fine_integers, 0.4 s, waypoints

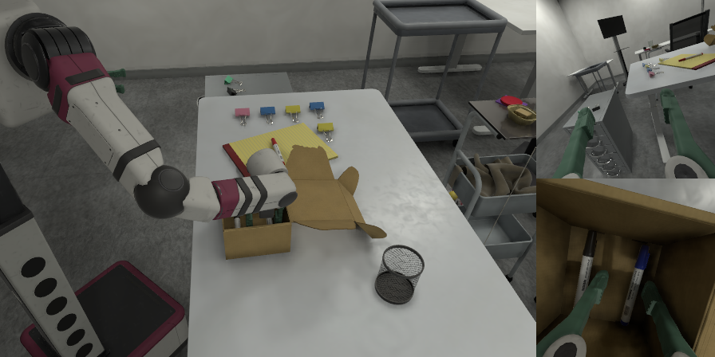R 308 -455 784, 17 18 -97, 70 -71 -1, 53. L 456 296 863, 78 -62 -7, -63 -78 -4, 100. Camera -220 -889 1495, 60 48 -65, 63 -78 0
30834,-45453,78369,-27962,-11433,-3395,5330,45624,29622,86295,19036,-7142,18006,10000

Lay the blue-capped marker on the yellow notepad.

30820,-45509,77122,-28022,-11459,-3402,1330,45629,29630,86284,19027,-7143,18016,10000
